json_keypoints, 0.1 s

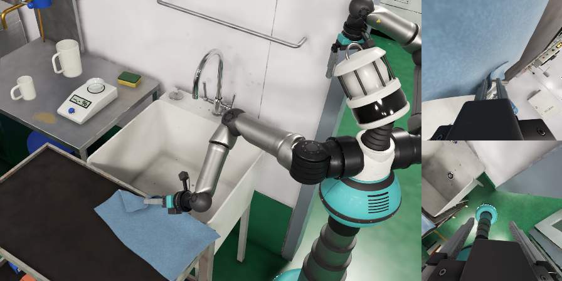R 334 -61 1287, 0 0 -100, 0 -100 0, 80. L 238 599 910, 57 62 -54, -33 77 54, 19. Camera -708 677 2072, 70 -21 -68, -24 -97 4
{"right": {"points": [333.7, -60.7, 1407.0, 333.9, -10.7, 1287.0, 333.8, -110.7, 1287.0]}, "left": {"points": [169.1, 524.4, 974.4, 231.2, 613.9, 920.4, 244.2, 583.6, 899.4]}}

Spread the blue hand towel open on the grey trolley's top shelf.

{"right": {"points": [333.7, -60.8, 1407.0, 333.9, -10.8, 1287.0, 333.8, -110.8, 1287.0]}, "left": {"points": [173.7, 529.6, 973.4, 235.8, 619.2, 919.4, 248.8, 589.0, 898.4]}}
